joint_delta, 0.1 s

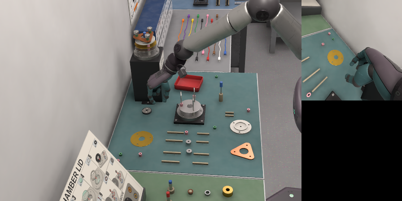R joints -13 44 -19 85 59 28 -66, 675 60 157, -1 0 -100, 93 37 -1, 15, tips 15 26 124, 15 69 126, 7 43 74, -10 40 66, -21 39 60. Torso joints 755. Base. Camera 308 1378 1180, 23 -77 -60, -97 -23 -8

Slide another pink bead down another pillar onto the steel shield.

R442547471428471501602501t500500500i500500499m500500499r500500500l500500500 B500500500
